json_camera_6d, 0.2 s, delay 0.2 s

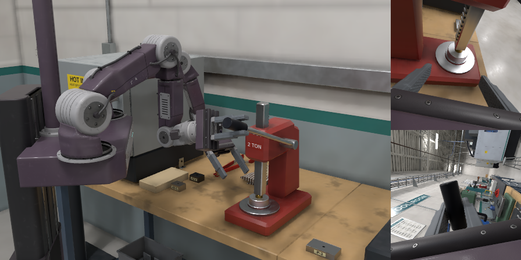R 124 -12 1121, 75 -10 -65, -1 98 -17, 29. L 142 153 1561, 46 76 -45, -78 11 -62, 100. Camera 723, -1 -96 -28
{"right": {"position": [0.124, -0.012, 1.121], "rotation": [-0.659, -0.140, -0.739, -0.014, 0.985, -0.174], "gripper": 0.029}, "left": {"position": [0.142, 0.153, 1.561], "rotation": [0.423, -0.639, -0.643, -0.778, 0.107, -0.619], "gripper": 0.100}}

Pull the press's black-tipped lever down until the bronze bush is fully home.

{"right": {"position": [0.110, 0.057, 1.123], "rotation": [-0.689, 0.043, -0.723, 0.094, 0.995, -0.030], "gripper": 0.000}, "left": {"position": [0.142, 0.153, 1.560], "rotation": [0.422, -0.639, -0.643, -0.779, 0.107, -0.618], "gripper": 0.100}}
